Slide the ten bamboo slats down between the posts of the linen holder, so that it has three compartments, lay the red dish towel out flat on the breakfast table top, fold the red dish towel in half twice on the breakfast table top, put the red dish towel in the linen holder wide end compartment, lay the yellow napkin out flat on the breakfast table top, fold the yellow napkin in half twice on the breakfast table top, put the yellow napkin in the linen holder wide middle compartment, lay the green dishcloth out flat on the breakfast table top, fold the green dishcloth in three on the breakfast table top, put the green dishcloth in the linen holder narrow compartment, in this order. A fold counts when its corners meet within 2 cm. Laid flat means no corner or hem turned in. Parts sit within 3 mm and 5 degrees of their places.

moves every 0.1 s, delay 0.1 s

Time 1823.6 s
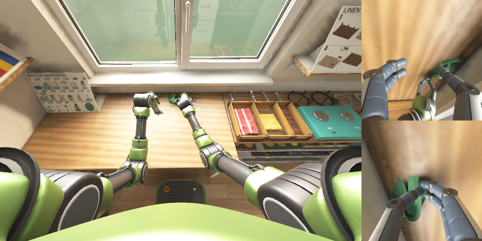C558 R505688407498593537498537407000t500498645i512505647m488505647e537642289 L460666381525594521480485597061t500540646i512462647m488462647e445650273 E500558

R504475479497501504500 L494497480498498497500
R505473477497501503500 L496499478497498497500
R505473474496501503500 L496499478497498497500
R506471473496502503500 L497500476497499496500
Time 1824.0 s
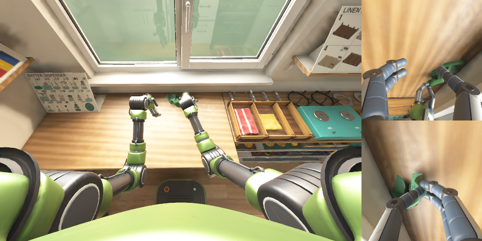C558 R506681400495594535496535406000t500498645i512505647m488505647e539645284 L458665375528594520477487596061t500540646i512462647m488462647e444651269 E500558

R506469472495502504500 L497500475497499496500
R507468470496502504500 L497499475497499496500
R508468468496501504500 L496499475497499496500
R509469467496501503500 L496499476497499496500
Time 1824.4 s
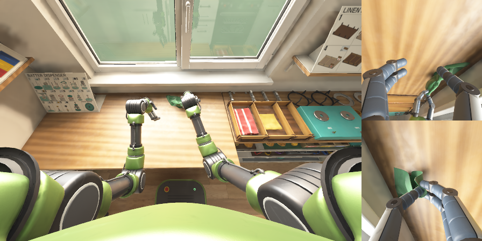C558 R507673393492595531493531405000t500498645i512505647m488505647e541647280 L457665369531593517475490596061t500540646i512462647m488462647e443653263 E500558

R509469467495501503500 L497499477497499496500
R508471467495501503500 L497499478497499496500
R507472467495501504500 L498499479497499496500
R507474467494501504500 L499499479497499496500
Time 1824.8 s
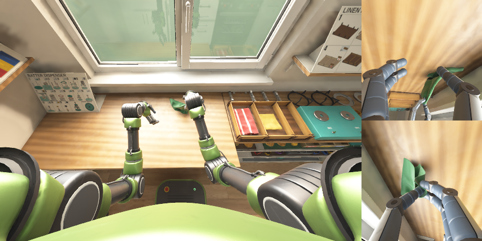C558 R510662382489596527490526404000t500498645i512505647m488504647e542649276 L456665361536592515474495596061t500540646i512462647m488462647e443653258 E500558

R508475467493500504500 L499501479497499496500
R509475467493500503500 L500502479497499495500
R511476465493499503500 L500505479497499495500
R511476464493500503500 L502507479497499495500
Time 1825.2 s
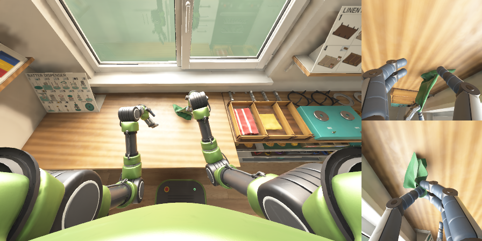C558 R512654372485597521489519403000t500498645i512505647m488504647e544649274 L455665354540591512472499596061t500540646i512462647m488462647e443654254 E500558

R510476463493500503500 L504508479497499495500
R510477463493500504500 L506509480497499495500
R510479462492499504500 L507510480497499495500
R510481462492499504500 L508511480497499495500
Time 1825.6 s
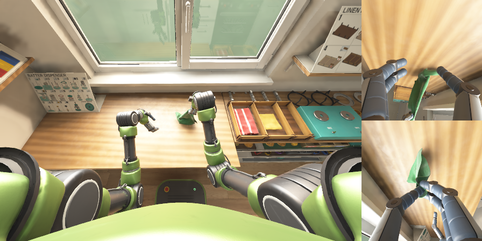C558 R515647360481597514488512401000t500498645i512505647m488504647e545650272 L456668348545589510471504596061t500540646i512462647m488462647e443654248 E500558

R510482463492499503500 L508511480497499495500
R508485468494500503500 L507510482497499496500
R506488474495500502500 L506507485498499496500
R504492483
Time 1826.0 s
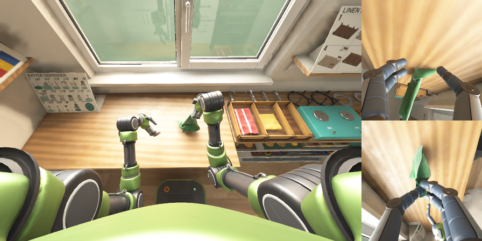C558 R518641349478597507489504401000t500498645i512505646m488504647e546651271 L459671342549587507471509595061t500540646i512462647m488462647e444654242 E500558

hold
hold
hold
L500500499
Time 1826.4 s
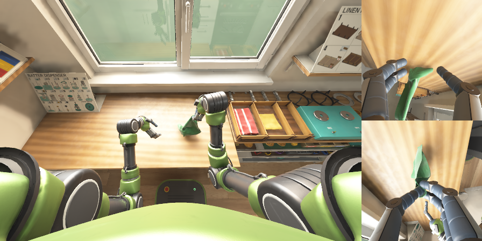C558 R519639345477597504489502401000t500498645i512505646m488504646e546651271 L460672340551586507470510595061t500540646i512462647m488462647e444654240 E500558

hold
hold
hold
R500497499 L500497499
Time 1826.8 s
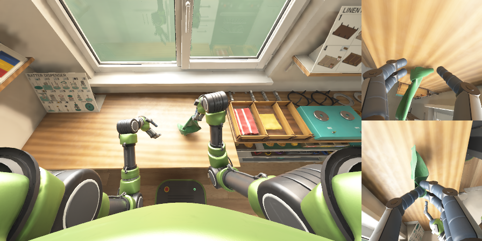C558 R519639345477597504489501401000t500498645i512505646m488504646e546651271 L460672340551586507470510595061t500540646i512462647m488462647e444654239 E500558

R500493499e500493501 L500493499e500493502
R500486499e500486500 L500486499e500486501
R500479499e500478500 L500479499e500478501
R500472498e500474502 L501472499e500474502
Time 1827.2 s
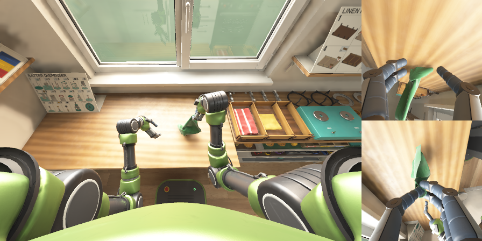C558 R519639345477597504489501401000t500498645i512505646m488504646e546650271 L459672340551586507470510595061t500540646i512462647m488462647e444654239 E500558

R500466498e499471506 L501466499e500473504
R500466499e499471505 L501466499e500473504
R500469499e499471504 L500468499e500472503
R501471500e500472502 L500471499e500472502
